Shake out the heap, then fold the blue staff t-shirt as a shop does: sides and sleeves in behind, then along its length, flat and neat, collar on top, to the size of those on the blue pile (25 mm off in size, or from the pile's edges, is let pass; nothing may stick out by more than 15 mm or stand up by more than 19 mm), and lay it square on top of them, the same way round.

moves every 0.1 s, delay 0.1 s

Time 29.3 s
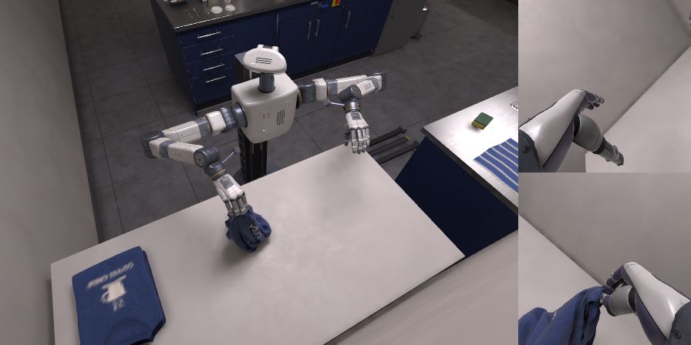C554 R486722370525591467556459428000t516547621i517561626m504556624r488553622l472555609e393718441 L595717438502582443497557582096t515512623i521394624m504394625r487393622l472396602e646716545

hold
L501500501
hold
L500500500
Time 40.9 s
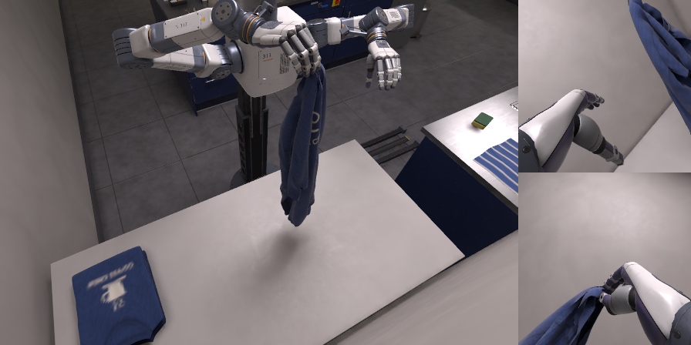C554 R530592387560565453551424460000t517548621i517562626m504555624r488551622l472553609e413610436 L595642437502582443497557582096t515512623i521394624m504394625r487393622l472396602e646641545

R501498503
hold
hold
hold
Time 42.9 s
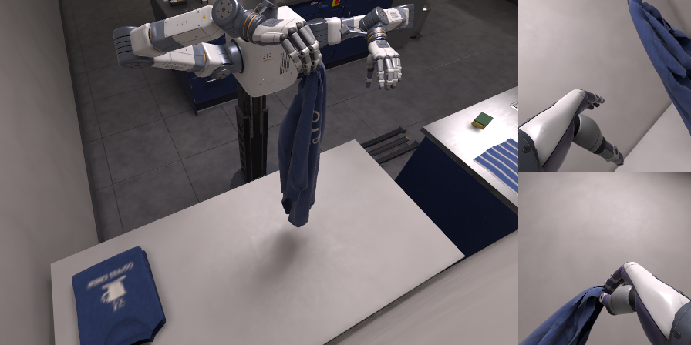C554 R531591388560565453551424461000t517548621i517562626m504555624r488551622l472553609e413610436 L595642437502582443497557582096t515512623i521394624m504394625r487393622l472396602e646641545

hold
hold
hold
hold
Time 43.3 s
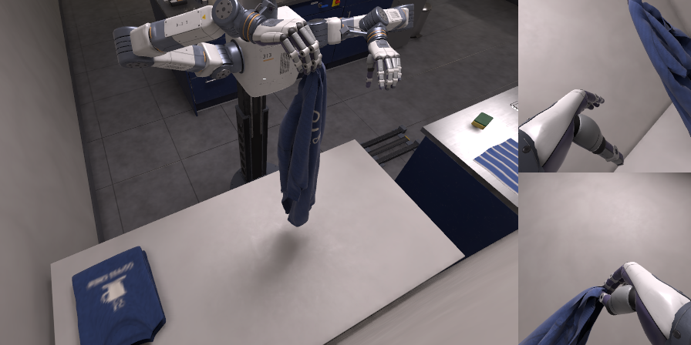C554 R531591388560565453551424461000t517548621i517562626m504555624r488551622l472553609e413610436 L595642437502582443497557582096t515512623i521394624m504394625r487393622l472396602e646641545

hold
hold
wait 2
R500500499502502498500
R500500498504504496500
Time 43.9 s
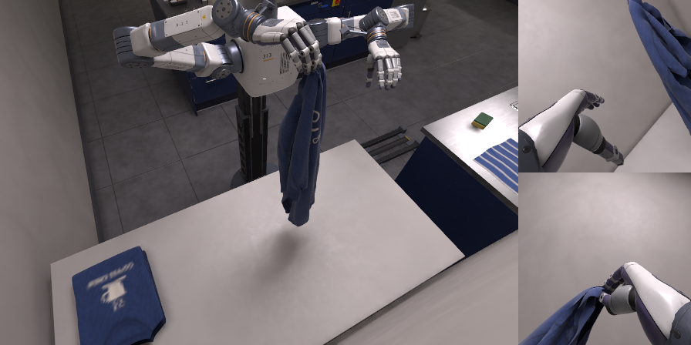C554 R531591388560565453551424460000t517548621i517562626m504555624r488551622l472553609e413610436 L595642437502582443497557582096t515512623i521394624m504394625r487393622l472396602e646641545

R501500497505506495500
R501500496506507495500
R501500496507507495500
R501501496507508494500e505498497
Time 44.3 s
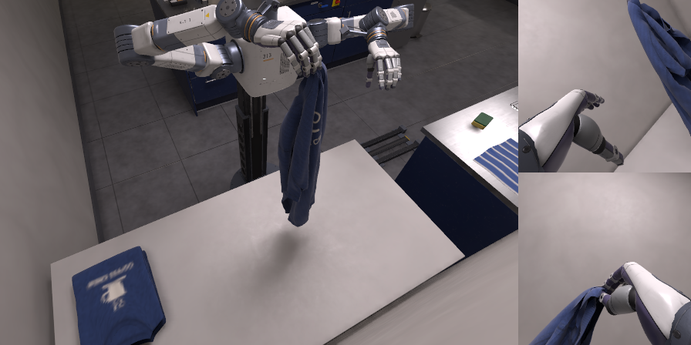C554 R531592386561564453542424450000t517548621i517562626m504555624r488551622l472553609e414609436 L595642437502582443497557582096t515512623i521394624m504394625r487393622l472396602e646641545

R501501496507509494500
R501502495508509493500
R501502495509509493500
R501503495509510493500
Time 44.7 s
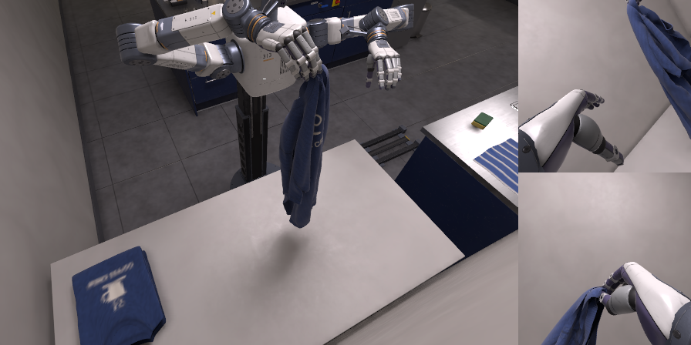C554 R531592384561564453529427438000t517548621i517562626m504555624r488551622l472553609e417607435 L595642437502582443497557582096t515512623i521394624m504394625r487393622l472396602e646641545

R501503494509510493500
R500504494509511492500
R500505493510511492500
R501505493510511492500
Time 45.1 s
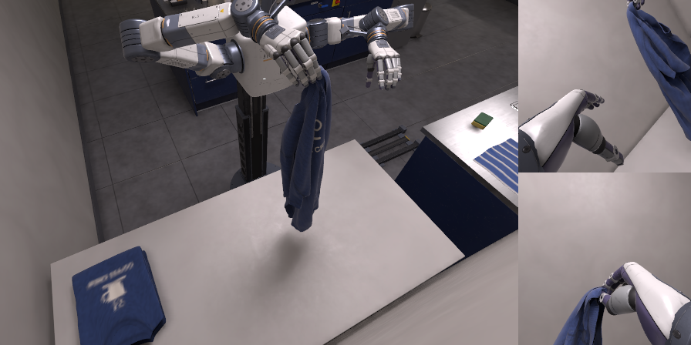C554 R532594382561564453512434426000t516548621i517562626m504555624r488551622l472553609e420605435 L595642437502582443497557582096t515512623i521394624m504394625r487393622l472396602e646641545

R501505493511511491500
R500506493511512491500
R500507492511512491500
R500507492511512491500
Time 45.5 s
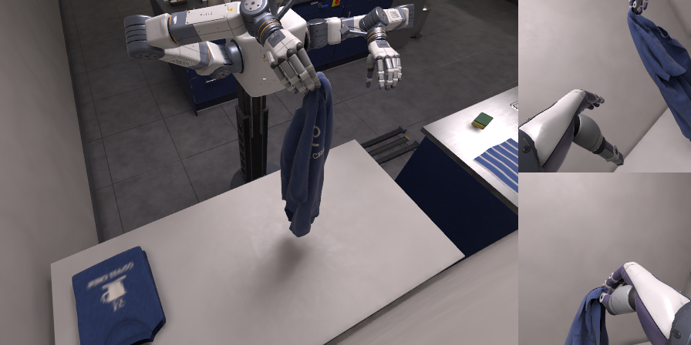C554 R532596379561564453492446416000t516548621i517562626m504556625r488551622l472553609e424602435 L595642437502582443497557582096t515512623i521394624m504394625r487393622l472396602e646641545

R500508492511512491500
R500507492511512492500e514496495
R500508491511512492500
R501508491511512491500
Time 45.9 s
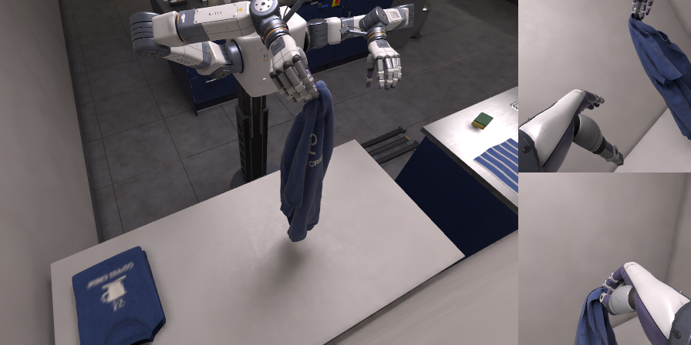C554 R532599375561564453472462412000t516548621i517562626m504556625r488551622l472553609e429599434 L595641437502582443497557582096t515512623i521394624m504394625r487393622l472396602e646641545

R500508492511513491500
R500508492511512491500
R500509492511512491500
R500509491511512491500
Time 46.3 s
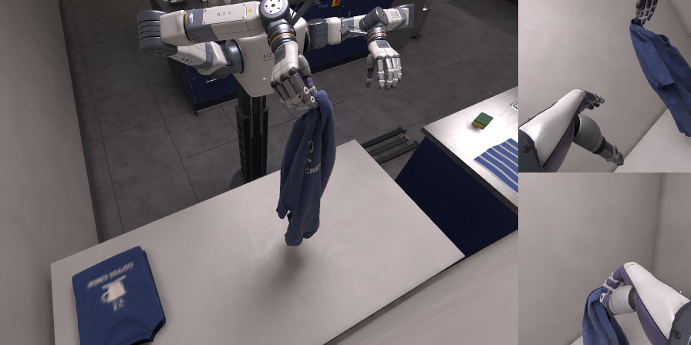C554 R532603372561564453454481413000t516548621i517562626m504556625r488551622l472553609e435598432 L595642437502582443497557582096t515512623i521394624m504394625r487393622l472396602e646641545

R500508491511512492500
R500508492511511492500
R499509492510511492500
R499509492509511492500
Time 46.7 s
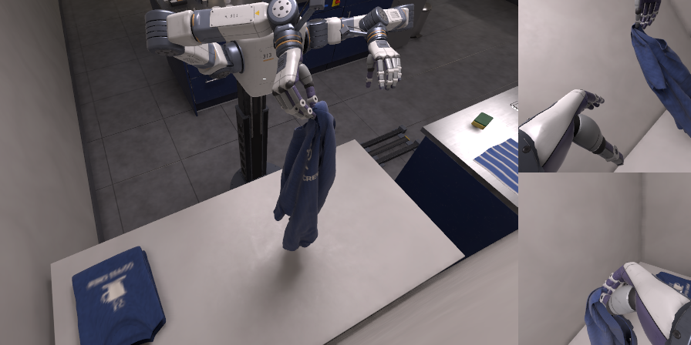C554 R532607368561564453439500421000t516548621i517562626m504556625r488551622l472553609e440597431 L595642437502582443497557582096t515512623i521394624m504394625r487393622l472396602e646641545

R499509492509512492500
R500511492509511493500
R499512492508510493500e510505492
R499511492508510494500e508510489
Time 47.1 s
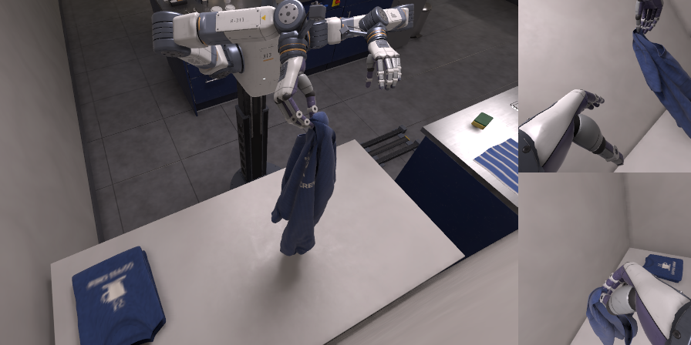C554 R532611365560564452428517432000t516548621i517562626m504556625r488551622l472553609e445597429 L595642438502582443497557582096t515512623i521394624m504394625r487393622l472396602e646641545

R499511493508510494500e508513487
R499511493507509494500e508514486
R499510493506508494500e507515486
R499509494506508495500e507516487
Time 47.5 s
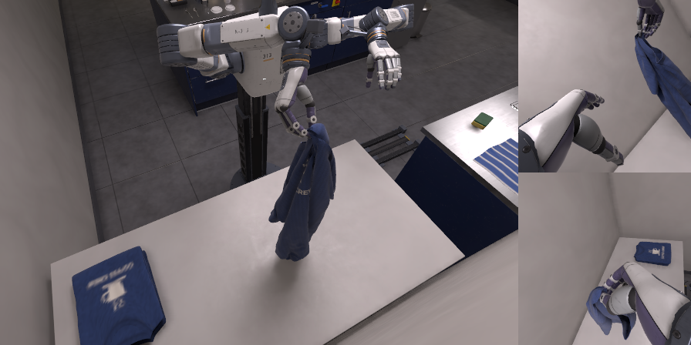C554 R532616362559564451422529444000t516548621i517562626m504556625r488551622l472553609e448601424 L595642437502582443497557582096t515512623i521394624m504394625r487393622l472396602e646641545

R499508494506507495500e507517487
R499507495505506496500e506517487
R499504497e504511491
hold
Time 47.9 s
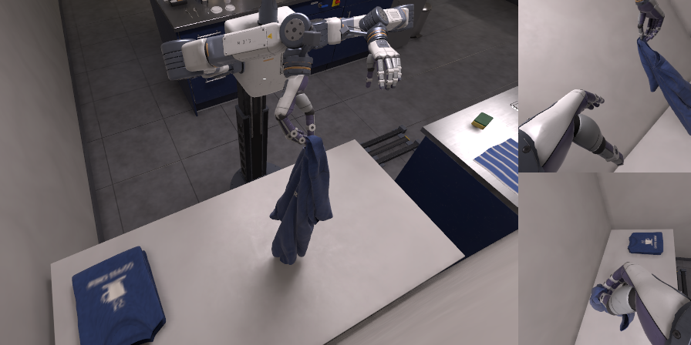C554 R531618360559564451420537453000t516548621i517562626m504556625r488551622l472553609e451608419 L595641437502582443497557582096t515512623i521394624m504394625r487393622l472396602e646641545

hold
hold
hold
hold
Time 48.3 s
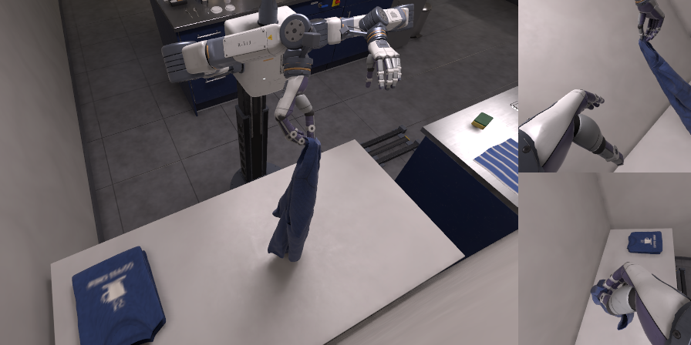C554 R531619360558564450420538454000t516548621i517562626m504556625r488551622l472553609e451609418 L595642438502582443497557582096t515512623i521394624m504394625r487393622l472396602e646641545

hold
hold
R500500500
hold
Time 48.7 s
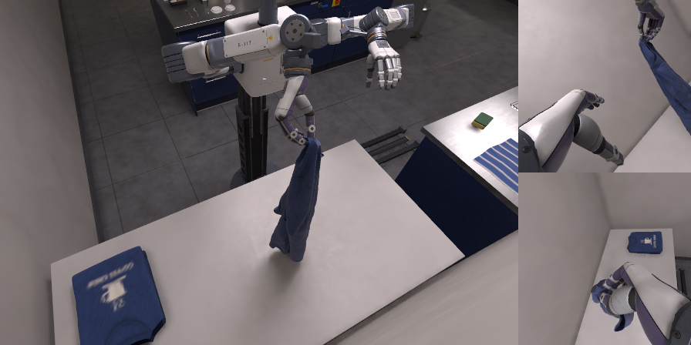C554 R531619359558564450420538454000t516548621i517562626m504556625r488551622l472553609e451609418 L595642437502582443497557582096t515512623i521394624m504394625r487393622l472396602e646641545

hold
hold
hold
hold
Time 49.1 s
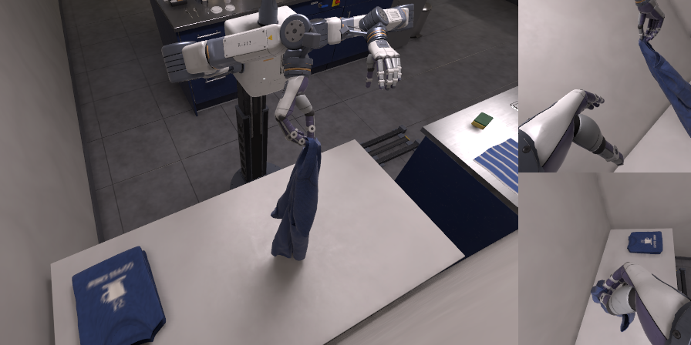C554 R531619359558564450420538454000t516548621i517562626m504556625r488551622l472553609e451609418 L595642437502582443497557582096t515512623i521394624m504394625r487393622l472396602e646641545

hold
hold
hold
hold
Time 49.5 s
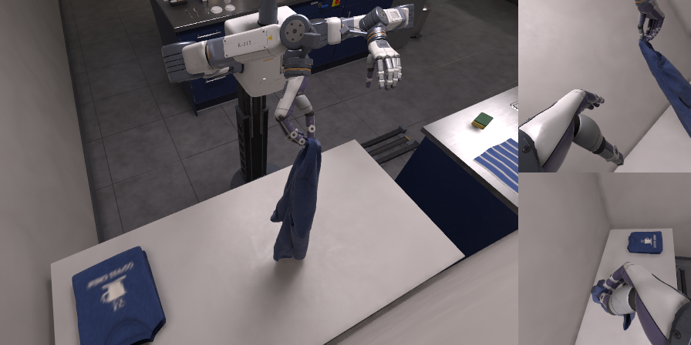C554 R531619359558564450420538454000t516548621i517562626m504556625r488551622l472553609e451609418 L595642437502582443497557582096t515512623i521394624m504394625r487393622l472396602e646641545

hold
hold
hold
hold
